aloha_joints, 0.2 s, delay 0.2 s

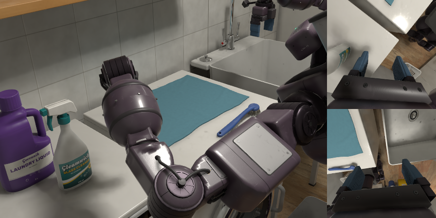R joints 119 96 -61 114 -70 103 -130, 621 -325 1100, 1 0 -100, 0 -100 0, 94. L joints 13 87 47 114 107 -107 -35, 535 467 1037, 4 -21 -98, -91 -40 6, 62. Torso joints 97. Camera -145 1006 1544, 63 -61 -47, -71 -70 -4
[0.219, 1.525, 0.817, 1.991, 1.875, -1.871, -0.610, 0.66, 2.085, 1.669, -1.067, 1.984, -1.216, 1.799, -2.272, 1.00, 0.097]

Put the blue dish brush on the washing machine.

[0.463, 1.436, 0.543, 2.032, 1.849, -1.829, -0.488, 0.66, 2.080, 1.668, -1.069, 1.982, -1.218, 1.797, -2.274, 1.00, 0.097]
